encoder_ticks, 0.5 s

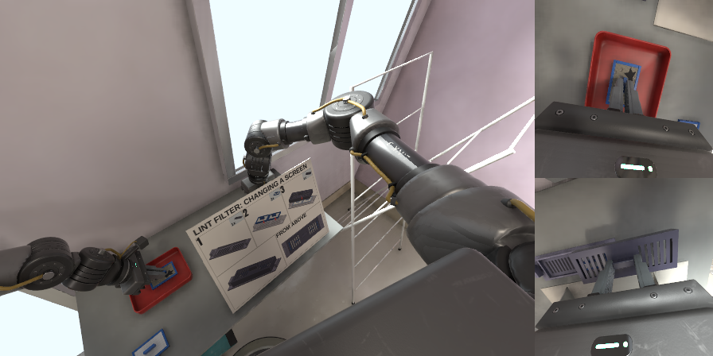R joints 86 19 -112 77 -61 -3 -47, 597 -182 960, 10 3 -99, 28 -96 0, 35. L joints 80 41 -122 106 -29 -10 -109, 467 192 913, 11 -41 -90, -96 -27 0, 5. Torso joints 894. Base. Camera 125 -30 1590, 64 -26 -73, -38 -93 0
3022,2266,770,2927,1349,2012,1512,35,2956,2509,657,3250,1719,1932,809,5,894,0,0,2048

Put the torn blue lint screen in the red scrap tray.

3022,2266,770,2928,1348,2011,1513,0,2946,2507,656,3240,1726,1931,802,28,894,0,0,2048
